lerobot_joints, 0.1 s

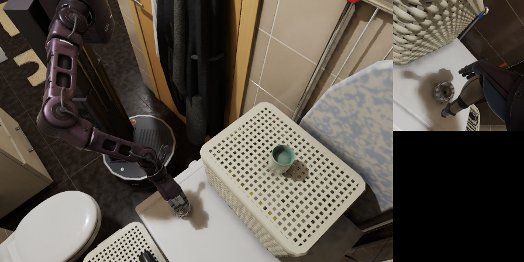R joints 46 83 -87 85 27 -32 93, 406 -554 108, 5 -5 -100, 74 -66 8, 81, tips 13 -10 103, 18 89 104, 3 90 105, -11 90 102, -23 88 86. Torso joints 835. Camera 536 -828 1011, -7 51 -86, 100 7 -4
{"j1.pos": 45.6, "j2.pos": 83.0, "j3.pos": -86.6, "j4.pos": 84.6, "j5.pos": 27.1, "j6.pos": -31.9, "j7.pos": 92.5, "grip.pos": 100, "thumb_x.pos": 13.0, "thumb_y.pos": -10.3, "thumb_z.pos": 103.1, "index_x.pos": 17.8, "index_y.pos": 89.2, "index_z.pos": 104.2, "middle_x.pos": 3.5, "middle_y.pos": 90.0, "middle_z.pos": 105.4, "ring_x.pos": -10.8, "ring_y.pos": 90.1, "ring_z.pos": 102.0, "little_x.pos": -23.2, "little_y.pos": 87.9, "little_z.pos": 85.7, "t1.pos": 834.7}

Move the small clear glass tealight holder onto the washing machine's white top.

{"j1.pos": 45.1, "j2.pos": 89.9, "j3.pos": -85.7, "j4.pos": 99.2, "j5.pos": 23.7, "j6.pos": -38.8, "j7.pos": 97.5, "grip.pos": 100, "thumb_x.pos": 13.0, "thumb_y.pos": -10.4, "thumb_z.pos": 103.1, "index_x.pos": 17.8, "index_y.pos": 89.4, "index_z.pos": 104.3, "middle_x.pos": 3.5, "middle_y.pos": 90.8, "middle_z.pos": 105.4, "ring_x.pos": -10.8, "ring_y.pos": 90.3, "ring_z.pos": 101.9, "little_x.pos": -23.1, "little_y.pos": 87.6, "little_z.pos": 85.3, "t1.pos": 834.7}
